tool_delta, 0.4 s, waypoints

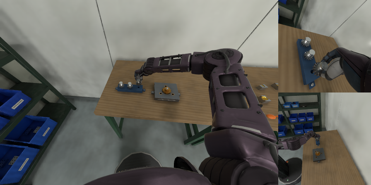R -3 453 472, -1 100 0, -55 -1 84, 19, tips 13 22 104, 20 55 105, 6 54 105, -8 36 47, -18 35 43. Base. Head -8 51. Camera 552, 0 78 63, 100 0 0

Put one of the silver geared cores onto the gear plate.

R371424485501500485485t502522492i498488496m500491496r500499500l500500500 B500500500
